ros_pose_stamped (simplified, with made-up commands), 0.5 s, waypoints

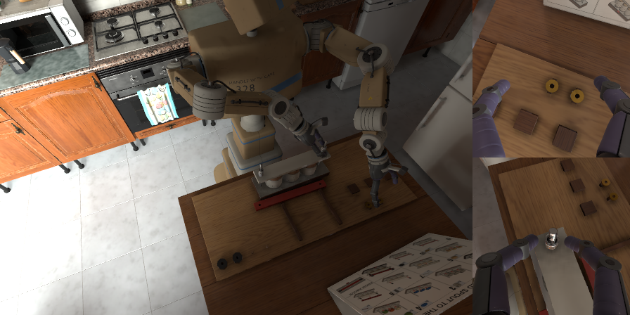R 397 127 151, 23 59 -77, 93 -37 0, 33, tips 0 -25 146, 0 25 146. L 617 262 87, 49 22 -85, 40 -92 0, 109, tips 0 64 146, 0 -62 147. Base. Camera 860 -330 963, -55 14 -82, 35 94 -7
right_pose: {position: {x: 0.3971, y: 0.1267, z: 0.1507}, orientation: {x: -0.778, y: -0.528, z: -0.280, w: 0.192}}
right_gripper: {position: 0.0327}
right_thumb: {thumb_x: 0.0000, thumb_y: -0.0247, thumb_z: 0.1458}
right_index: {index_x: 0.0000, index_y: 0.0246, index_z: 0.1463}
left_pose: {position: {x: 0.6174, y: 0.2619, z: 0.0875}, orientation: {x: -0.940, y: -0.197, z: -0.271, w: 0.058}}
left_gripper: {position: 0.1093}
left_thumb: {thumb_x: 0.0000, thumb_y: 0.0635, thumb_z: 0.1459}
left_index: {index_x: 0.0000, index_y: -0.0623, index_z: 0.1467}
base: {forward: 0.0000, left: 0.0000, turn_left: 0.000}

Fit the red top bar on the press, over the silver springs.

right_pose: {position: {x: 0.3992, y: 0.1192, z: 0.2039}, orientation: {x: -0.790, y: -0.514, z: -0.279, w: 0.183}}
right_gripper: {position: 0.0331}
right_thumb: {thumb_x: 0.0000, thumb_y: -0.0256, thumb_z: 0.1458}
left_pose: {position: {x: 0.6173, y: 0.2620, z: 0.0876}, orientation: {x: -0.940, y: -0.197, z: -0.271, w: 0.059}}
left_gripper: {position: 0.1092}
left_index: {index_x: 0.0000, index_y: -0.0627, index_z: 0.1466}
base: {forward: 0.0000, left: 0.0001, turn_left: 0.000}
